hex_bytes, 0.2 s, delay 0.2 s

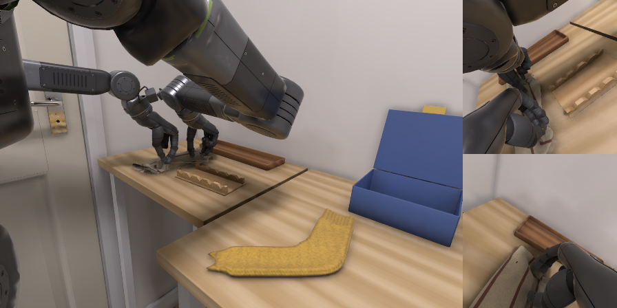R -97 245 792, -11 99 10, 68 0 74, 38, tips 15 21 125, 24 73 125, 6 73 125, -10 41 66, -21 39 60. L -177 237 681, 2 99 -14, -68 -9 -73, 0, tips 15 -45 122, 24 -52 125, 6 -52 124, -10 -43 56, -22 -42 51. Base. Camera 273, 1 30 95, 100 -3 0

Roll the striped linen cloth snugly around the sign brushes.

7FD8047FC8078018009B9800800800800800800800800800800800800800800800800800800800800800FFF8017CA7FD7FD8117F77FE82F7F4800800800800800800800800800
